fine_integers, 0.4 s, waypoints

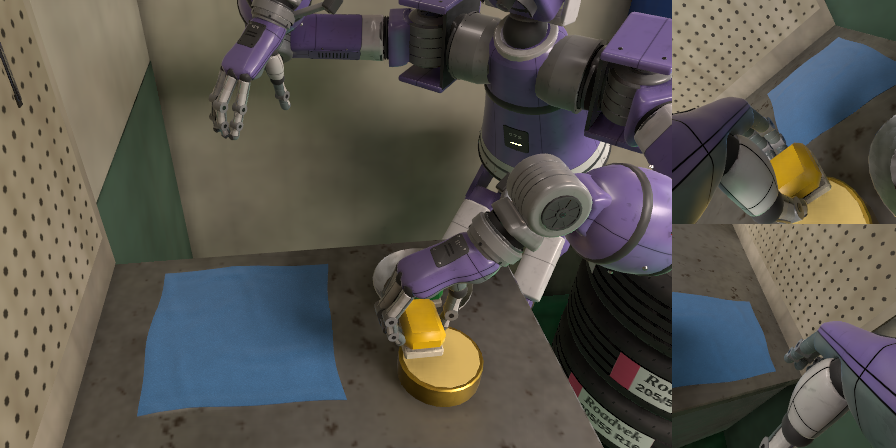R 503 -243 1077, 0 0 -100, 100 0 0, 96, tips 15 -12 123, 21 106 124, 4 106 125, -13 107 122. L 608 122 955, 10 -3 -99, -70 71 -9, 45, tips 16 -15 125, 21 -75 125, 4 -75 126, -13 -75 122. Camera 1044 343 1484, -61 -49 -62, -62 78 0
50272,-24318,107694,-22208,-22214,21,9600,1493,-1202,12307,2112,10564,12424,394,10632,12533,-1255,10668,12163,60767,12223,95530,-11629,28297,-943,4499,1561,-1530,12452,2092,-7534,12537,381,-7525,12556,-1278,-7531,12164

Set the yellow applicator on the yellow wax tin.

50347,-24304,107695,-22214,-22224,-8,9600,1492,-1200,12307,2112,10562,12425,393,10631,12533,-1256,10666,12164,58872,15039,93797,-11630,28392,-896,2995,1606,-3452,12071,2065,-6514,12360,408,-6911,12435,-1249,-7331,12185
